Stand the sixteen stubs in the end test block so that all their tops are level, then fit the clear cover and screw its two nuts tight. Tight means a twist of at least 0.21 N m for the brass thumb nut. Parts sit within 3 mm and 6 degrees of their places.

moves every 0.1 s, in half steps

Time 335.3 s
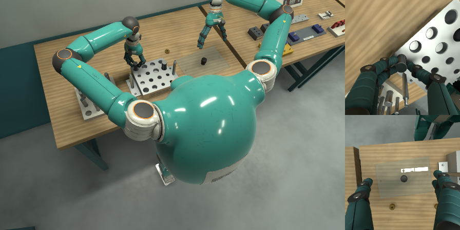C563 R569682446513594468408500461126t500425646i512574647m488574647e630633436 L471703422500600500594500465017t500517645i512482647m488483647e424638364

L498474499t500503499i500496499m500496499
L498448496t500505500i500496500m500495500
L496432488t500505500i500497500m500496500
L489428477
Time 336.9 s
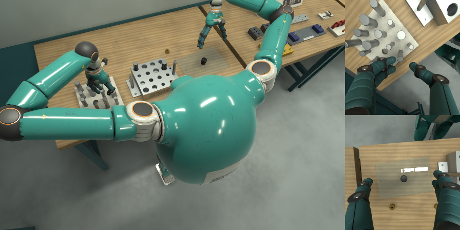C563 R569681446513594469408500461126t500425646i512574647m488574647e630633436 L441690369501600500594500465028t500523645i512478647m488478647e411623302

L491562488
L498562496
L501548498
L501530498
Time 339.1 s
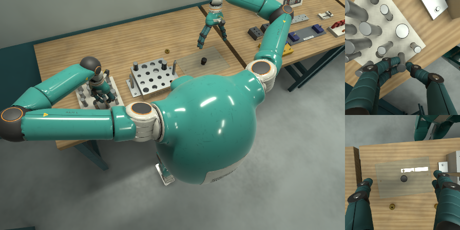C563 R569682446513594468408500461126t500425646i512574647m488574647e630633436 L440704368501600500594499465010t500514645i512487646m488487646e410627303

L500450500
L503422502499500502500
L509404508e506470499
L524408522
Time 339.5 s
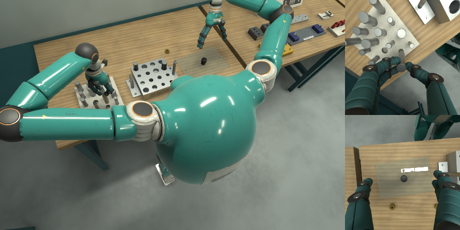C563 R569681446513594469408500461126t500425646i512574647m488574647e630633436 L441690369500600500594500465009t500514645i512487647m488487646e411623301

L542422535
L559446548
L571462556
L578476560
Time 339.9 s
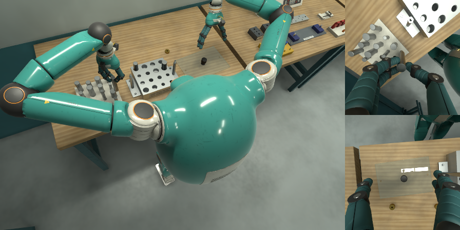C563 R569682446514594468408500461126t500425646i512574647m488574647e630633436 L455676380500600500594500465009t500514645i512487647m488487646e410621318

L580486561e512498613
L583496563e522492612
L585502564
L583510563
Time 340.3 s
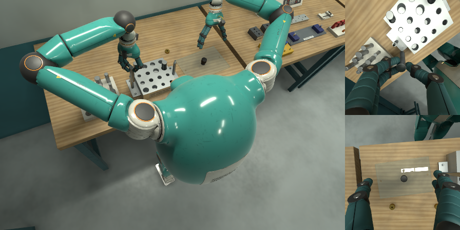C563 R569682446514594469408500461126t500425646i512574647m488574647e630633436 L471675392500600499594500465009t500514645i512487647m488487646e415621343

L578518560
L575526558
L571534553
L554542538
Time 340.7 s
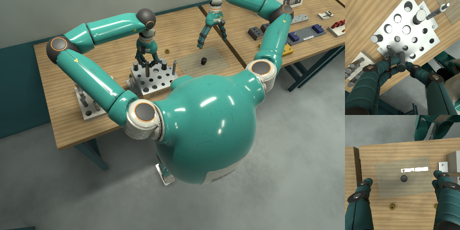C563 R569682446514594469408500461126t500425646i512574647m488574647e630633436 L489683406500600499594500465009t500514645i512487647m488487646e426624364

L535544524
L514534511
L503522502e501506503
L499510497
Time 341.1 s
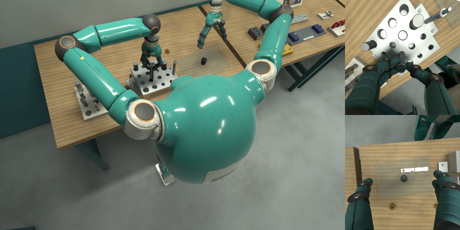C563 R569681446513594469408500461126t500425646i512574647m488574647e630633436 L492689408500600499594500465009t500514645i512487647m488487646e429628369

hold
hold
hold
L497502493
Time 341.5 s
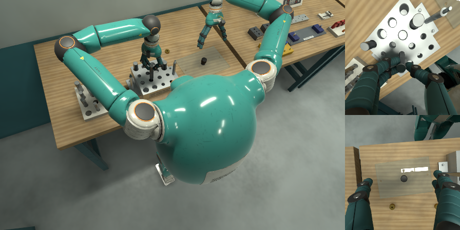C563 R569682446513594469408500461126t500425646i512574647m488574647e630633436 L492689407500600500594500465009t500514645i512487647m488487646e429628369

L495508490
L496514491
L499518494
L501528498
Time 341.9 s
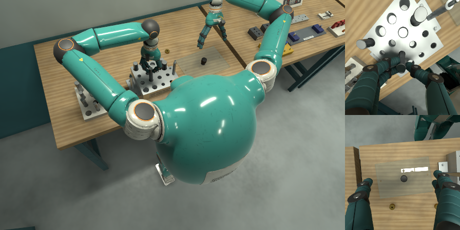C563 R569682446513594469408500461126t500425646i512574647m488574647e630633436 L492693406500600500594500465009t500514645i512487647m488487646e428630368

L501536498
L500542500
L500540500
L498530499
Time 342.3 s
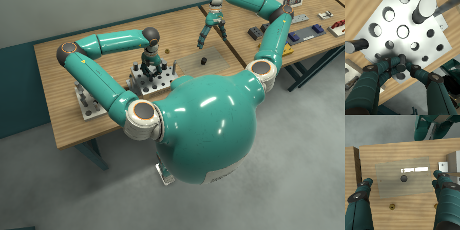C563 R569682446513594468408500461126t500425646i512574647m488574647e630633436 L492702406500600500594500465009t500514645i512487647m488487646e428635369

L498518499
L500508500
L500502500
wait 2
Lt500494498i500506498m500505499
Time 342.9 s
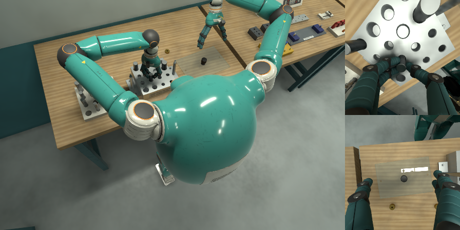C563 R569682446513594468408500461126t500425646i512574647m488574647e630633436 L492704406500600500594500465010t500514645i512487647m488487646e427636369

L500500500t500499500i500501500m500500501
Lt500502500i500498500m500498500
L499494502t500503500i500497500m500497500
L500476500t500504499i500496499m500496499
L500452500t500504500i500495500m500495500
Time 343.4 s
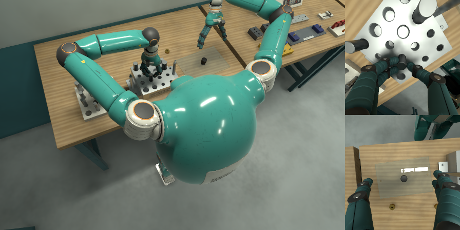C563 R569682446513594468408500461126t500425646i512574647m488574647e630633436 L492700406500600500594500465017t500518645i512483646m488484646e427635369

L491434495t500504500i500496500
L477428491
L456434480e474458451
L436442467m500499500e460464431
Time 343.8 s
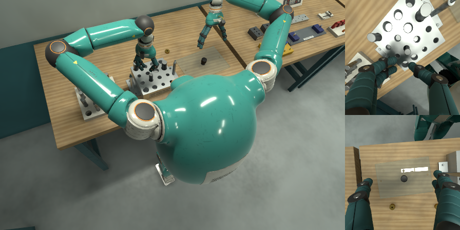C563 R569681446513594469408500461126t500425646i512574647m488574647e630633436 L485685403500600500594500465023t500521645i512480647m488481647e424627362

L423454462e456476419
L415468459e456486412
L411476462e462490406
L408484459e468496403
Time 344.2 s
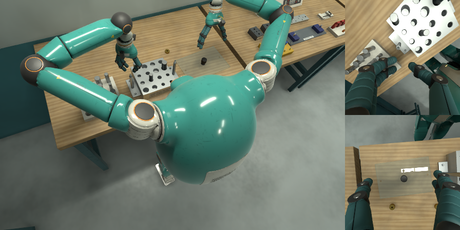C563 R569682446513594468408500461126t500425646i512574647m488574647e630633436 L468679395500600500594500465024t500521645i512480647m488480647e415623343

L408488459e474496402
L409496458e480498403
L409508458e487502407
L410516459e494500411
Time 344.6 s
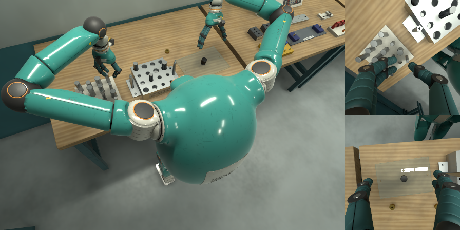C563 R569681446513594469408500461126t500425646i512574647m488574647e630633436 L445678385500600500594500465024t500521645i512480647m488480647e410623322

L424532463
L441552470
L465566485
L487578494
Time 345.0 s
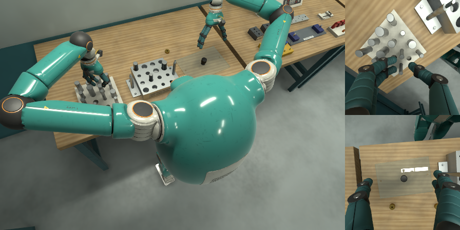C563 R569681446513594469408500461126t500425646i512574647m488574647e630633436 L434691380500600500594500465024t500521645i512480647m488480647e409625310

L498574499
L501562498
L503542499
L501524498
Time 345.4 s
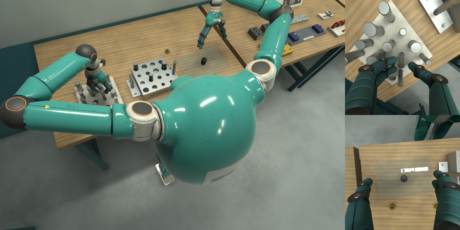C563 R569681446513594469408500461126t500425646i512574647m488574647e630634436 L435703380500600499594500465024t500521645i512480647m488480647e408629311

L500512500
hold
L500500500
hold
Lt500496500i500504500m500504500
L501504498i500505500m500505500
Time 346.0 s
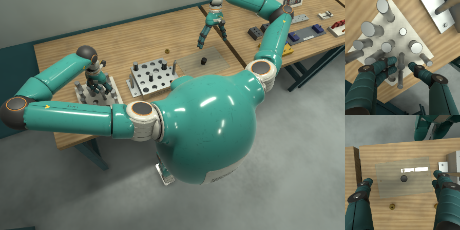C563 R569681446513594469408500461126t500425646i512574647m488574647e630634436 L435703380500600500594500465024t500521645i512480647m488480647e408629311

L503508499t500496500i500505500m500505500
L503506499t500496500i500505500m500505500
Lt500496500i500505500m500505500
L501502498t500496500i500505500m500505500
